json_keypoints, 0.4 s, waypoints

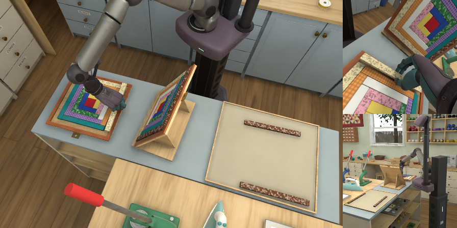R 594 -19 926, 1 -6 -100, -48 88 -6, 17, tips 14 31 124, 24 62 125, 6 63 126, -10 41 60, -21 40 54. Base. Camera 819 525 1894, -33 -31 -89, -70 72 1
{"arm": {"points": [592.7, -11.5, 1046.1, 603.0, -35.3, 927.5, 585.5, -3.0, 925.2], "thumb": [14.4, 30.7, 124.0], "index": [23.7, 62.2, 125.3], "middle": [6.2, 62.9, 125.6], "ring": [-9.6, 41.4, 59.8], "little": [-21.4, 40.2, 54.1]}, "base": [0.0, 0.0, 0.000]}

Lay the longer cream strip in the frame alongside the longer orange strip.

{"arm": {"points": [593.7, -13.8, 1033.8, 600.3, -30.9, 914.7, 590.0, -12.1, 913.4], "thumb": [15.3, 36.7, 122.7], "index": [22.8, 58.4, 124.4], "middle": [6.0, 60.1, 124.8], "ring": [-9.7, 41.5, 59.3], "little": [-21.0, 40.6, 53.9]}, "base": [0.0, 0.2, 0.000]}
